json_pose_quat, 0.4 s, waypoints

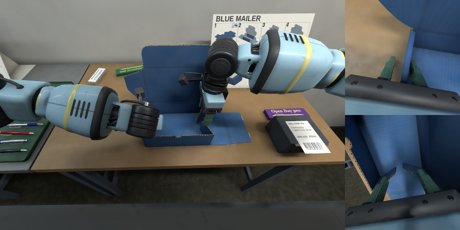R 488 -115 931, 2 2 -100, 100 2 2, 71. L 494 101 878, 58 17 -80, 3 -98 -19, 35. Base. Head -1 52. Camera 178 0 1320, 62 -1 -79, -1 -100 0
{"right": {"position": [0.488, -0.115, 0.931], "rotation": [0.003, 0.699, 0.715, 0.015], "gripper": 0.071}, "left": {"position": [0.494, 0.101, 0.878], "rotation": [0.094, -0.948, 0.016, -0.302], "gripper": 0.035}, "base": [0.000, 0.000, 0.000], "head": [-0.013, 0.911]}

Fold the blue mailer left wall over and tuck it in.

{"right": {"position": [0.486, -0.119, 0.911], "rotation": [-0.004, 0.698, 0.716, 0.001], "gripper": 0.073}, "left": {"position": [0.488, 0.092, 0.899], "rotation": [0.038, -0.984, -0.006, -0.172], "gripper": 0.041}}
